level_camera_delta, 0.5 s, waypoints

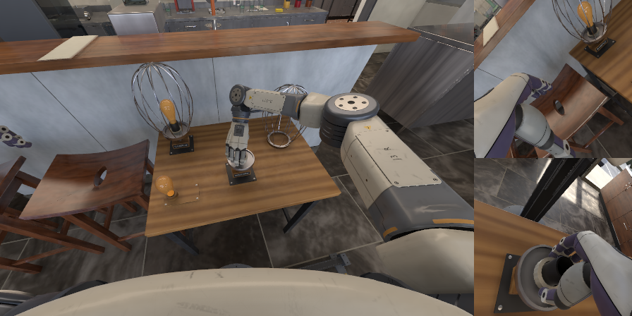R 18 487 403, 0 100 1, -16 1 -99, 48, tips 13 15 124, 21 78 125, 4 79 125, -12 73 121, -28 75 109. L -501 266 200, 0 100 0, 2 0 -100, 96, tips 15 12 123, 21 -106 124, 4 -106 125, -13 -107 122, -28 -104 102. Base. Head -1 51. Camera 602, 0 78 63, 100 0 0

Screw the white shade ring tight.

R500500497500611501485t504523496i499487498m501493499r500500500l500500500 L500500500500500500500 B500500500
